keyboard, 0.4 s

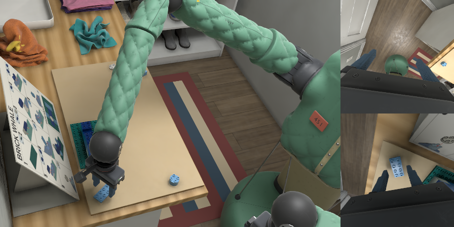R -49 1089 673, 0 100 0, -82 0 57, 50. L 345 893 396, 0 100 0, -65 0 76, 110. Camera 1134, 10 73 68, 99 -14 0

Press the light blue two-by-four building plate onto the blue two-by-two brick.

R> a1 f20 w1 L> a1
